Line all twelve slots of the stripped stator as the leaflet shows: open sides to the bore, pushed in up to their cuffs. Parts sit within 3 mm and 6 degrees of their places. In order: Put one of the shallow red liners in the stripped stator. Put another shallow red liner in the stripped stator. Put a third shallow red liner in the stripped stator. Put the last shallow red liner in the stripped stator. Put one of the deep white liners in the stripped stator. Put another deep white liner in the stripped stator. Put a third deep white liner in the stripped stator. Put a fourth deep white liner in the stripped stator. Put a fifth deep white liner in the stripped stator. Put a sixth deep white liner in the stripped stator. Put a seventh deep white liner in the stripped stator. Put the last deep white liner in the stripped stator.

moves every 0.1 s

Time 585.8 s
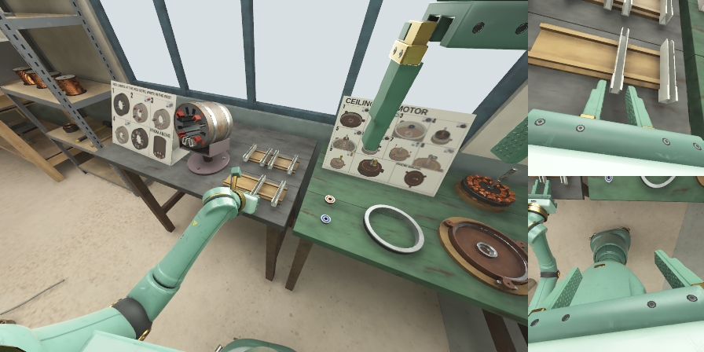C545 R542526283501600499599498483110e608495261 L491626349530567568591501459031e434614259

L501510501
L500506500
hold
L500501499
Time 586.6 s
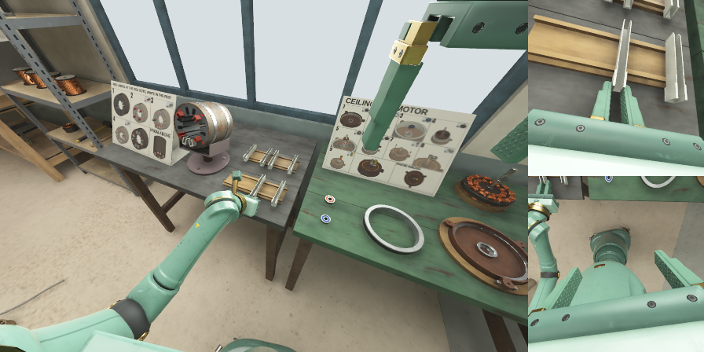C545 R542526283501600499599498483110e608495261 L491630350530567568591501459016e433614258

hold
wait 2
L495490498501500502500
L489481497502500505500
L481474496504500511500
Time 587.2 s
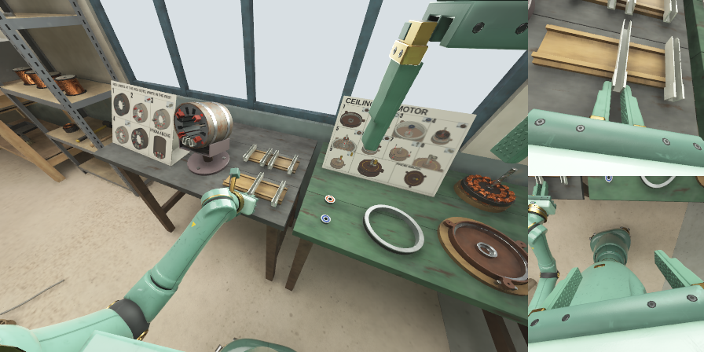C545 R542526283501600499599498483110e608495261 L488625349526567569591507459016e432614258

L475471496504500516500
L469470497504500518500
L464469499503500519500
L461469500502501518500
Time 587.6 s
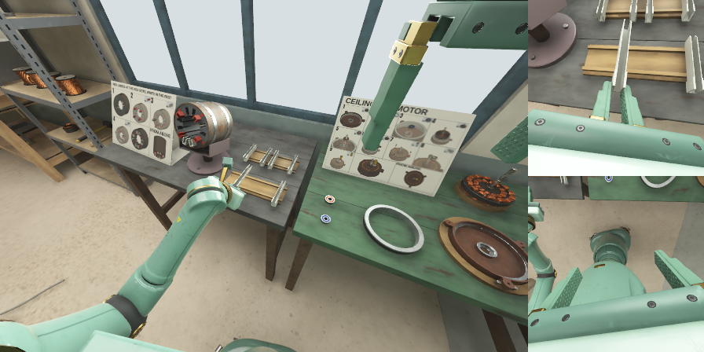C545 R542526283501600499599498483110e608496261 L475612348510568573586532459016e430613261

L459469500501501518500
L456470500502501518500e486492512
L454471501502501517500e482491512
L453471502502501517500e480490511
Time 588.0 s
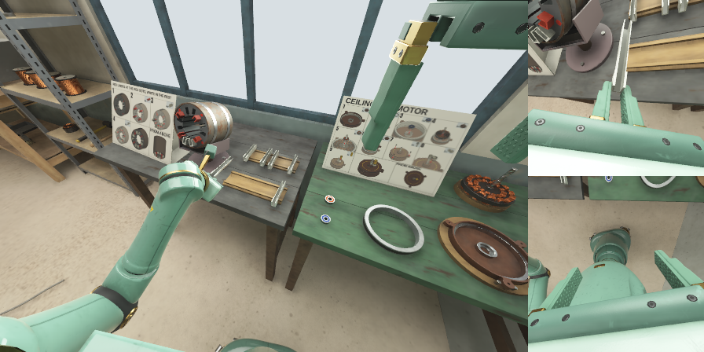C545 R542526283501600499599499483110e608495261 L456599348495566574574553458016e424610265

L454471503501502517500e479489511
L454472504501502517500
L453472506502503517500
L453474508502503516500
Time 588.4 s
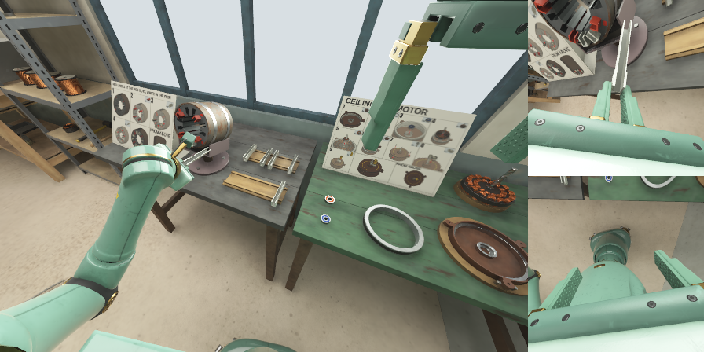C545 R542526283501600499599499483110e608496261 L437587351482562577557570457016e414604269

L454475509502503516500
L456477511502503517500
L457478513502504518500
L460480516502505517500
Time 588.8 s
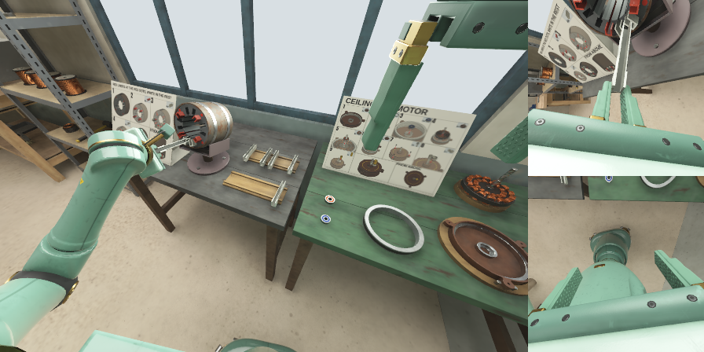C545 R542526283501600499599499483110e608496261 L418578356471554579535583456016e398595270

L464483519502506517500
L469487525503506517500
L475492530504505515500
L486499533504504510500
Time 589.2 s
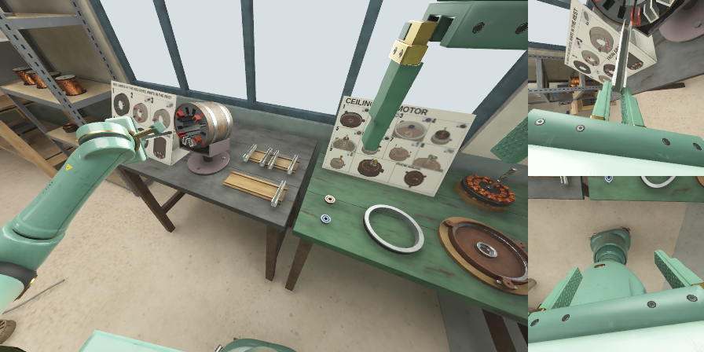C545 R542526283501600499599498483110e608496261 L406573368466544583512590458016e387584270

L496504533
L502505526501501502500
L505504515
L505503506
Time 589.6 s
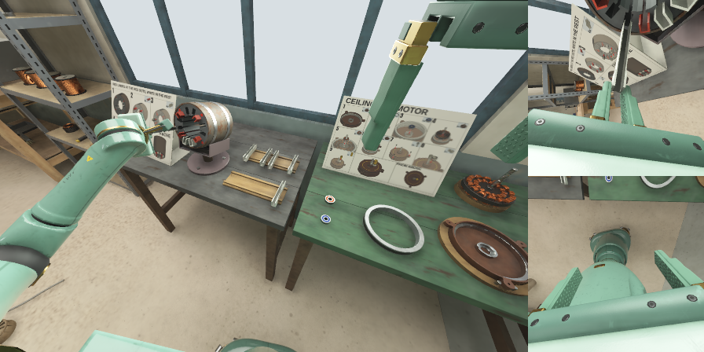C545 R542526283501600499599498483110e608495261 L406575377466541584509591459016e390583275

hold
hold
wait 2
L501501502
L501501505
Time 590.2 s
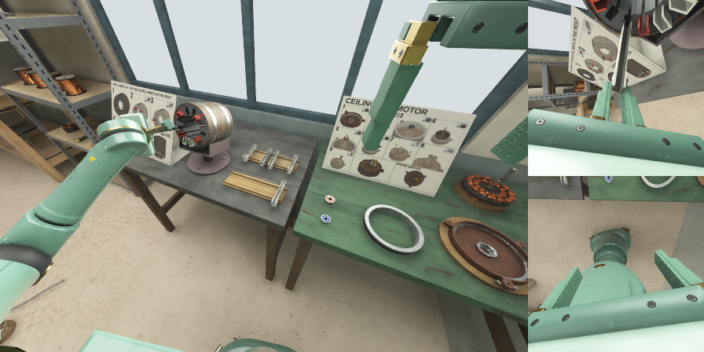C545 R542526283501600499599498483110e608495261 L407575378466542584509591459016e391583275

L502502506
L502501505
L502501503
L501501502
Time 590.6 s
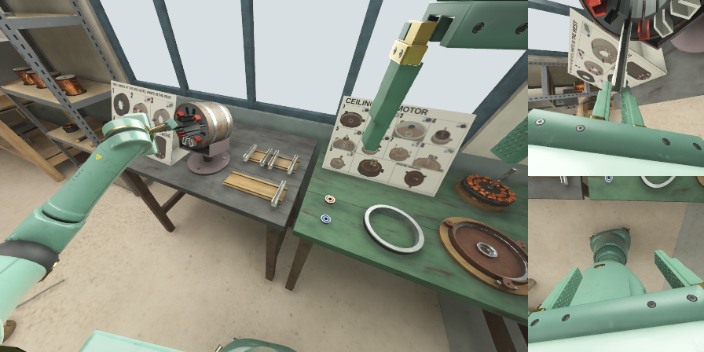C545 R542526283501600499599498483110e608495261 L408576380466542584509591459016e392583277

L501500502
hold
hold
hold
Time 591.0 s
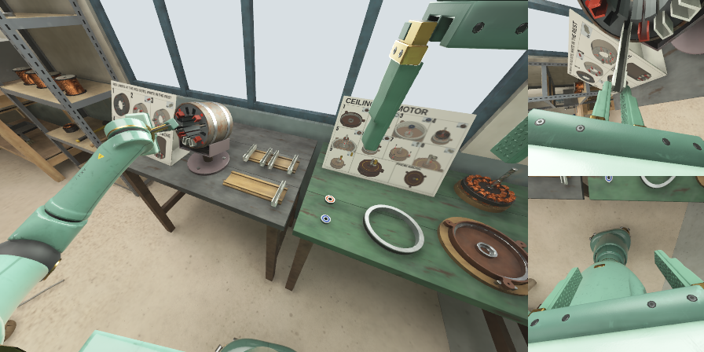C545 R542526283501600499599498483110e608495261 L408576381466542584509591459016e393583277

L502502504
L505504511
L508507518
L510509523
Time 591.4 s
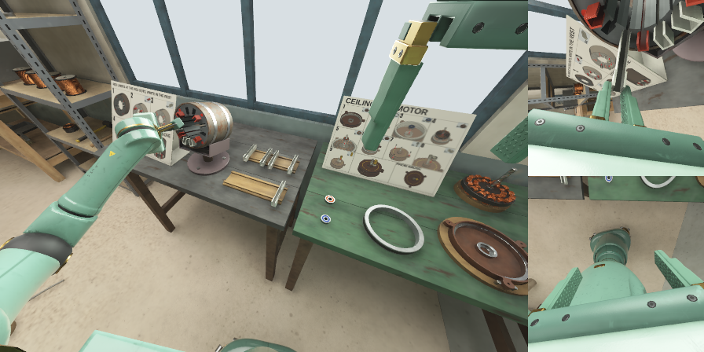C545 R542526283501600499599498483110e608495261 L410579386466542584509591459016e396584280

L511510526
L511509525
L510508522
L508507518
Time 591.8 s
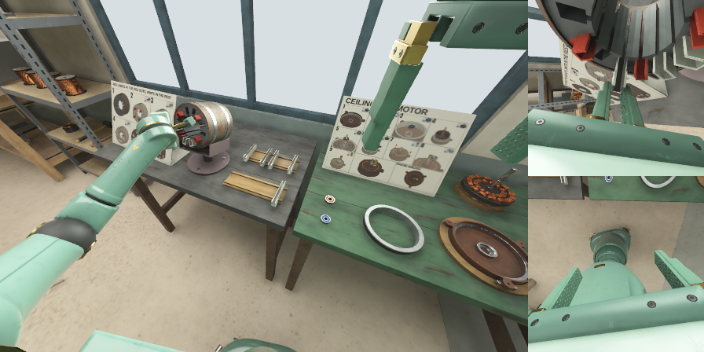C545 R542526283502600499599498483110e608495261 L415583397466542584509591459016e403584288

L507505513
L505503509
L503502505
L501501502500500500500
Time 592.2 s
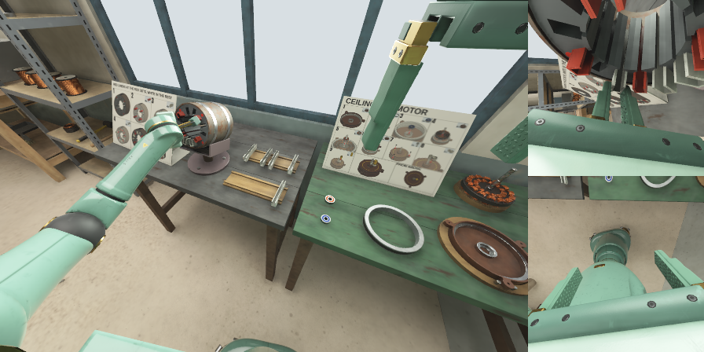C545 R542526283502600499599498483110e608496261 L416584400466541584509591459016e407583291

hold
hold
hold
L500501501500500500514
L500500501500500500505
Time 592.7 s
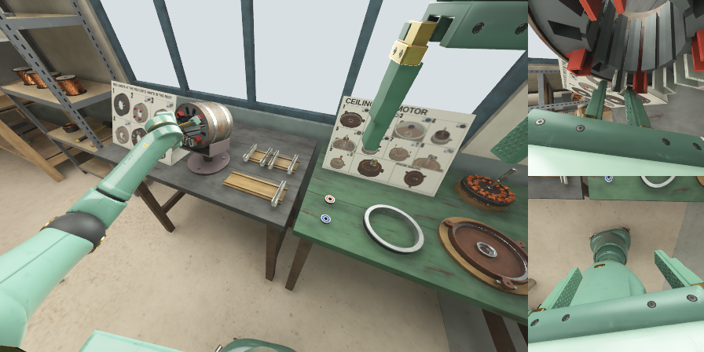C545 R542526283501600499599498483110e608496261 L416584400466541584509591459028e407583291

L500500499
L497497493
L494493484500500500510
L491489471500500499500
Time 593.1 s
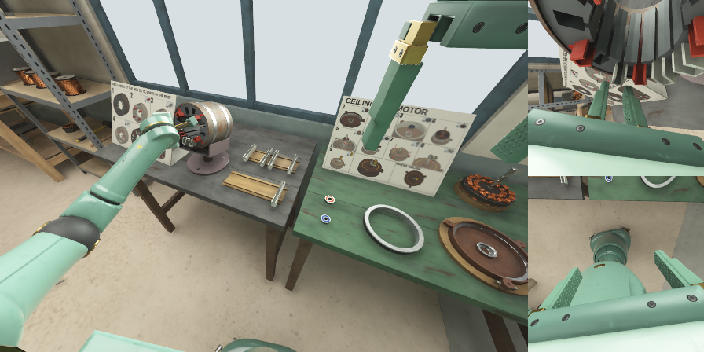C545 R542526283501600499599498483110e608495261 L415582395466542584509591459031e405584288

L491486460499499498500
L497485452498498494500e482506478
L505488450497496490500
L515492453496495486500
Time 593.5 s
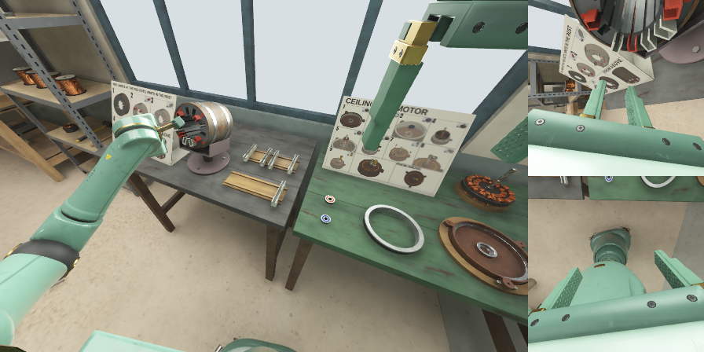C545 R542526283501600499599498483110e608496261 L415577376468548582520588457030e398587279

L523496458496494484500
L531501462497494483500
L537504465497494483500
L543507468498494482500
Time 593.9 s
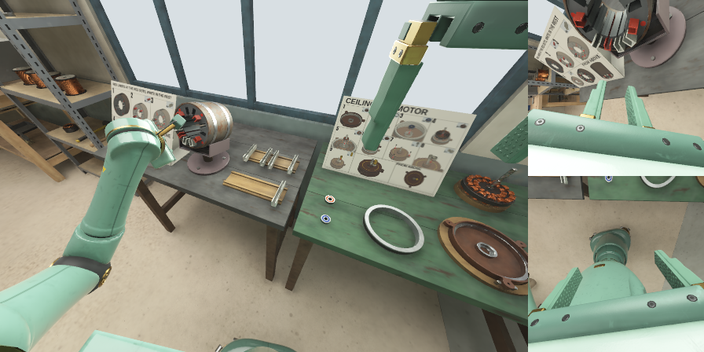C545 R542526283502600499599498483110e608495261 L428578360475558578544578456030e409597277

L546510472498495483500
L548513476498496484500
L549514479498496484500
L551515481498496483500e544514488
